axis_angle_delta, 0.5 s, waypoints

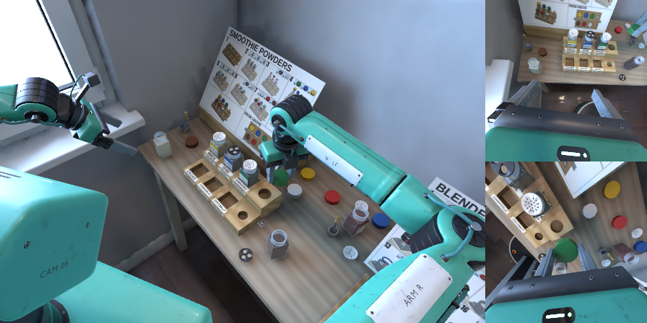R 586 -138 983, -1 0 -100, 63 -77 0, 47. L 490 261 1067, 50 -37 -79, -60 -80 0, 110. Base. Camera 65 -219 1624, 62 22 -75, 36 -93 2

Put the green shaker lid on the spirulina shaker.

right position: 3.3 7.7 0.5; rotation: -0.01 -0.08 1.00 5.0; gripper: 4.4
left position: 0.0 0.0 0.0
